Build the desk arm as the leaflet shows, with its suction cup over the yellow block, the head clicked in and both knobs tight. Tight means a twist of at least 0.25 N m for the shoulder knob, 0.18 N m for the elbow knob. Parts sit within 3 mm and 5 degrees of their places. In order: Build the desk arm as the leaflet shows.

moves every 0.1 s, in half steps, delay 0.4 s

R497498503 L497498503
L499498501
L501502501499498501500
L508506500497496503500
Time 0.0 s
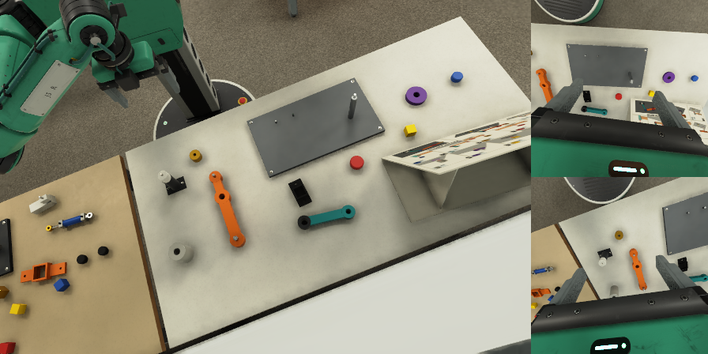C569 R415647353500600500597500523110e337632322 L510633392500600500597500523110e518594483

L515514502495492507500
L524522503495490510500e521540505
L528530499494488511500e525552504
L531538496492486512500e528562501
L532546490494484514500e530568497
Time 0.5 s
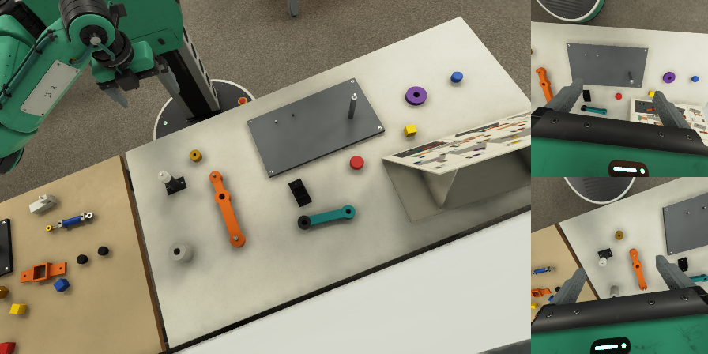C569 R415647353500600500597500523110e337632322 L512634392498600499597502525110e519597484

L531554483495484515500e533576489
L527566476495484518500e535584479
L520572466495486518500e535590471
L511576455498488518500e535592458
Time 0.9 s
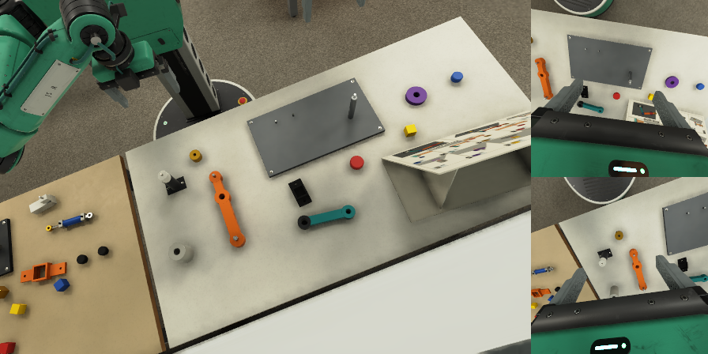C569 R415647353500600500597500523110e337632322 L518641391489599493593512533110e524609485

L500580443499492517500e533588444
L489582431502494514500e532586428
R497498500 L477576421502496511500e525580418
Re501502501 L465572413504498510500e520570406
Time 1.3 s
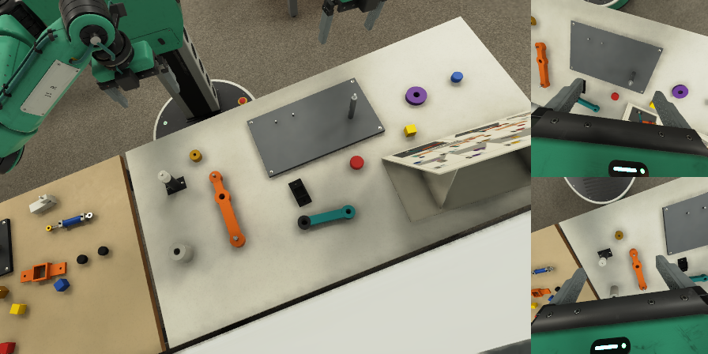C569 R415647353500600500597500523110e337632322 L524655385477597488587526543110e531627480

Re504502502 L455566409505500506500e515558397
L448554404506504500500e510540391
L442546406506506495500e503526387
L439536409506506489500e496514385
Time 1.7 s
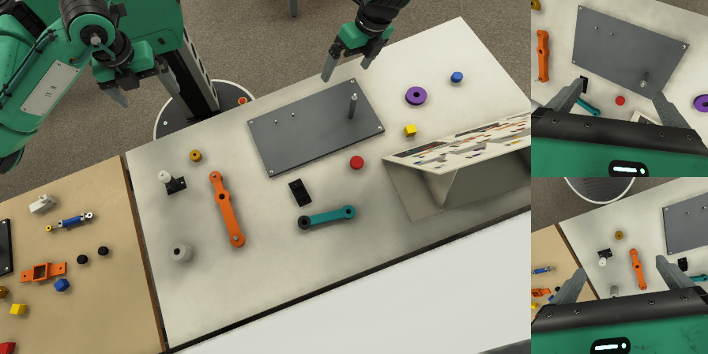C569 R415647353500600500597500523110e337632322 L522672369467594489582534547110e537644464

L439528412506506486500e491498392
L443518419505506485500e486486394
L450510427502506482500e482474403
L454504434501506480500e479472411
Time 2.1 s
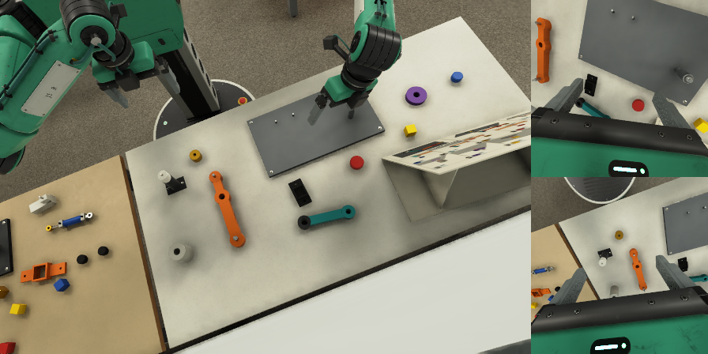C569 R415647353500600500597500523110e337632322 L511684349467594495583532546110e538650441

L460498441500504479500e479468420
Re500498500 L467494452500504479500e475464431
L474492459501502480500e476462441
L479490465501502483500e478468452
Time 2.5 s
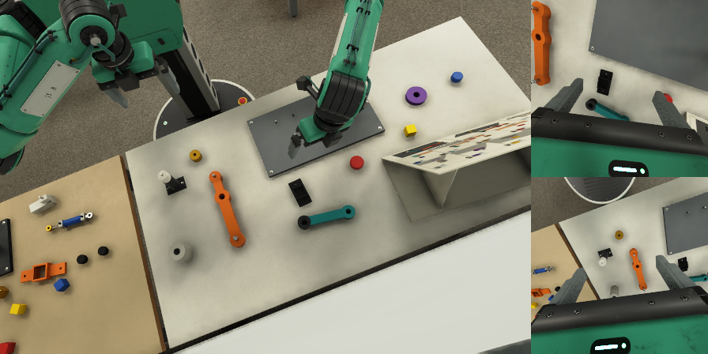C569 R415647353500600500597500523110e337632322 L501688334477597499587521543110e535646425

L484488474498502486500e482476462
L488490481498502489500e486480472
L493494490499500493500e490490480
Le494498487
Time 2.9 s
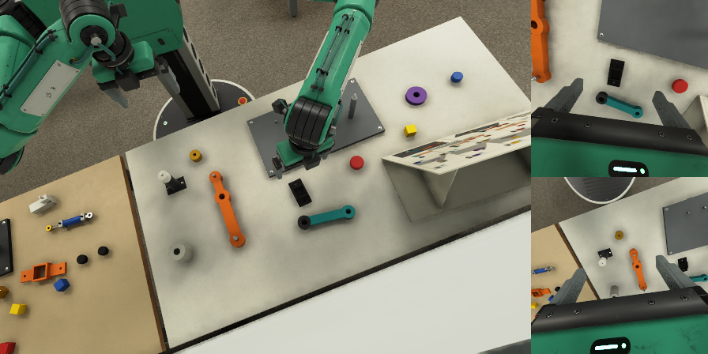C569 R415647353500600500597500523110e337632322 L494688322493600501591506541110e529637408

L497498500
hold
hold
hold
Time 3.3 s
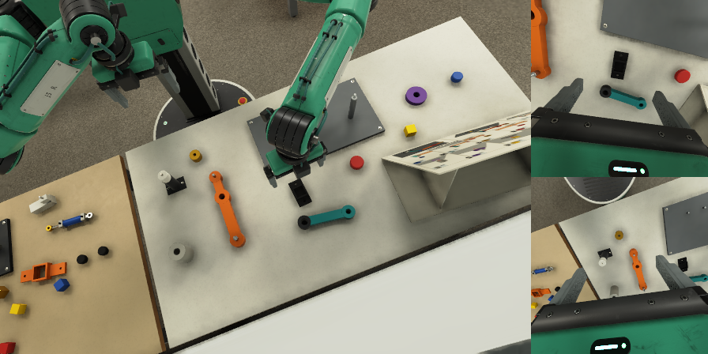C569 R415647353500600500597500523110e337631322 L492686318500600500591500540110e528635404

hold
L497496503
L496496504
hold
L497496503
hold
L499498501500500500483
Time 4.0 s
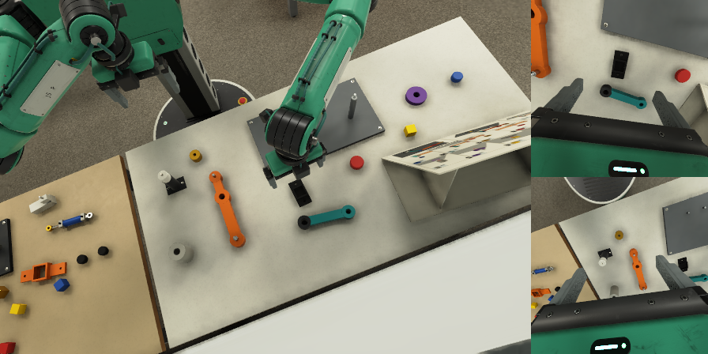C569 R415647353500600500597500523110e337632322 L492686318500600500591500540110e528635404

L499512501
L499534501499500499474
L499560501
L497580500500500500484e498530491
L497592497e496532490
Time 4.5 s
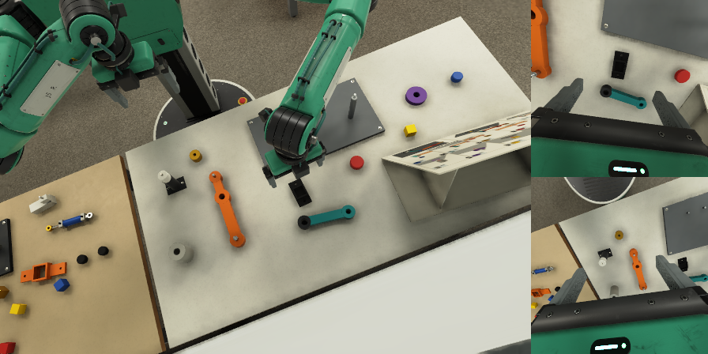C569 R415647353500600500597500523110e337632322 L492686318500600500591500540093e528635404

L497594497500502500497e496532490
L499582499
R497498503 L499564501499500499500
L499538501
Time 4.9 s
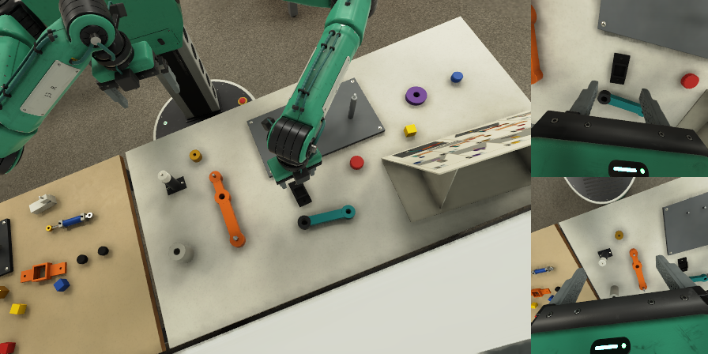C569 R415647353500600500597500523110e337632322 L492701318500600500591500540060e528641403

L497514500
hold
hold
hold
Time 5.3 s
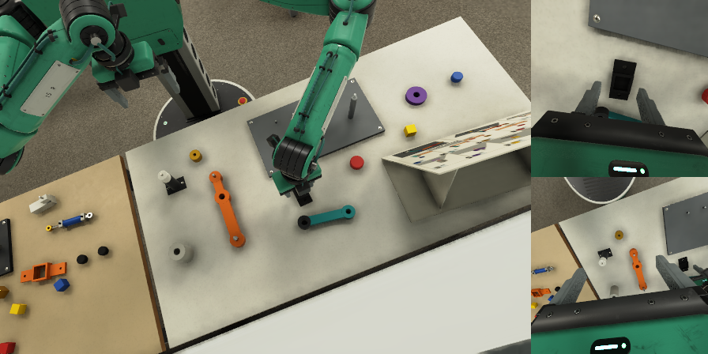C569 R415647353500600500597500523110e337632322 L492717317500600500592500540057e527646402

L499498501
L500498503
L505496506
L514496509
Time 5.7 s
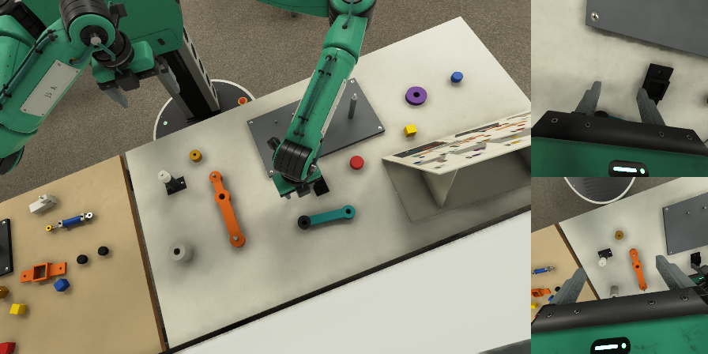C569 R415647353500600500597500523110e337632322 L492718317500600500592500540057e527646402

L523494514500502500500
L532494520
L534492523
L536492524500502500500
L534496523
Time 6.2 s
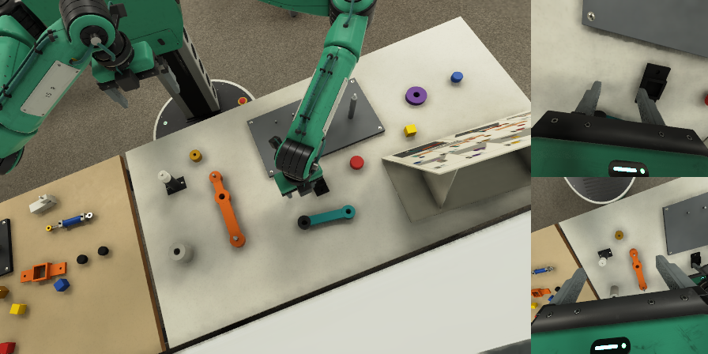C569 R415647353500600500597500523110e337632322 L494718318500600500592500540057e528646403

L530504521
L516518512500502500500e504502510
L505530506e500502500
L500526500e497506494
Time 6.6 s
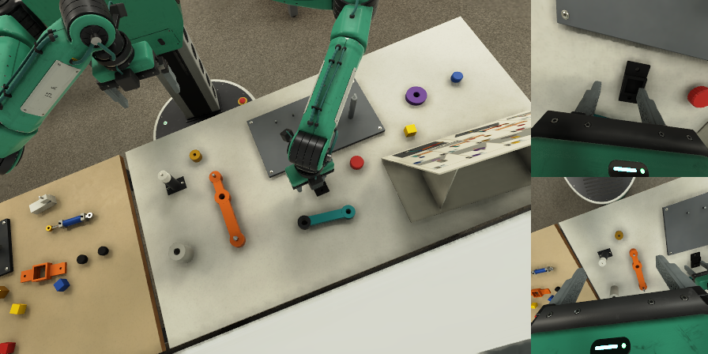C569 R415647353500600500597500523110e337632322 L502717323500600500592500538057e531646411

L499516501
L499506501
hold
hold
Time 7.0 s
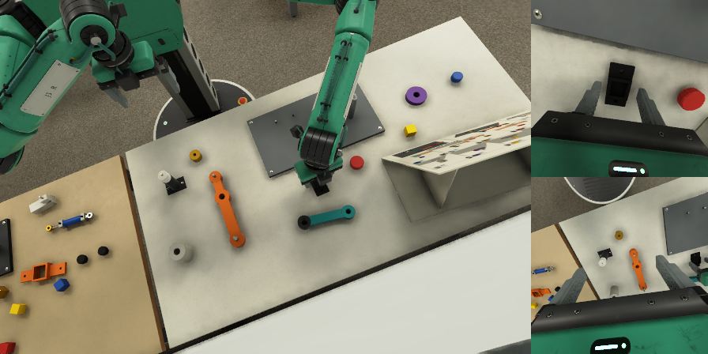C569 R415647353500600500597500523110e337632322 L505722325500600500593500538057e531647412

hold
L497498500
L496500498500500500460
L494500500500500500460
